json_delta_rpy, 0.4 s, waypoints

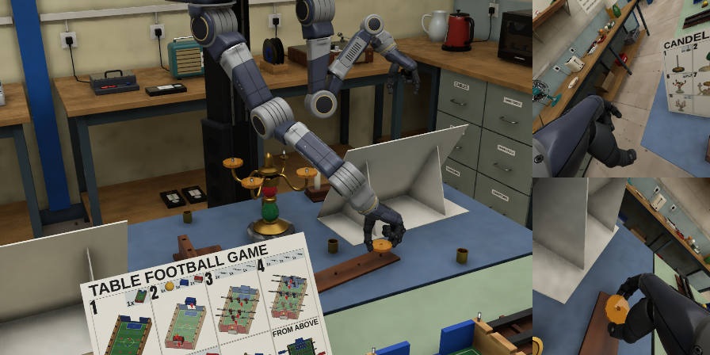R 595 -118 47, 1 1 -100, 38 92 1, 49, tips 15 14 124, 24 78 125, 7 77 125, -10 40 58, -21 41 53. L 304 401 297, 0 0 -100, -88 -47 0, 43, tips 15 -7 124, 15 -87 126, 6 -44 74, -10 -40 66, -21 -39 60. Base. Camera 1359 -1270 811, -66 64 -39, 71 71 -3

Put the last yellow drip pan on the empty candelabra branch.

{"right": {"position": {"x": -1.6, "y": 0.3, "z": 97.5}, "rotation": {"roll": -0.6, "pitch": 0.2, "yaw": 0.1}, "grip": 0.35, "thumb": {"thumb_x": 1.8, "thumb_y": 22.7, "thumb_z": -4.0}, "index": {"index_x": -1.3, "index_y": -11.3, "index_z": -1.7}, "middle": {"middle_x": -0.2, "middle_y": -11.5, "middle_z": -2.9}, "ring": {"ring_x": 0.0, "ring_y": 0.7, "ring_z": -1.7}, "little": {"little_x": -0.1, "little_y": 1.2, "little_z": -2.8}}, "left": {"position": {"x": -0.2, "y": 0.2, "z": 0.0}, "thumb": {"thumb_x": 0.0, "thumb_y": 0.3, "thumb_z": 0.0}, "index": {"index_x": 0.0, "index_y": -0.2, "index_z": 0.0}, "middle": {"middle_x": 0.0, "middle_y": 0.0, "middle_z": 0.1}, "ring": {"ring_x": 0.0, "ring_y": 0.0, "ring_z": 0.1}, "little": {"little_x": 0.3, "little_y": 0.0, "little_z": 0.1}}}
